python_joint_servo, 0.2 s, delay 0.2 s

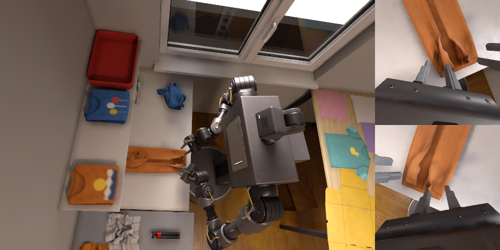R joints -15 20 -55 120 39 -64 -9, 286 -96 59, 45 22 -86, 45 -89 0, 36. L joints 16 27 -79 115 -1 -69 46, 316 35 60, 38 -32 -87, -64 -77 0, 36. Torso joints 855. Base. Camera 489 202 1434, -16 -32 -93, -99 8 14
right.servo_j([-0.258, 0.347, -0.965, 2.095, 0.678, -1.111, -0.156])
right.gripper.move(0.036)
left.servo_j([0.284, 0.471, -1.386, 2.004, -0.017, -1.200, 0.796])
left.gripper.move(0.036)
torso.move(0.855)
base.move(0.000, 0.000, 0.000)

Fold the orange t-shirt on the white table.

right.servo_j([-0.258, 0.341, -0.968, 2.091, 0.697, -1.110, -0.173])
left.servo_j([0.306, 0.480, -1.439, 2.006, 0.033, -1.194, 0.794])
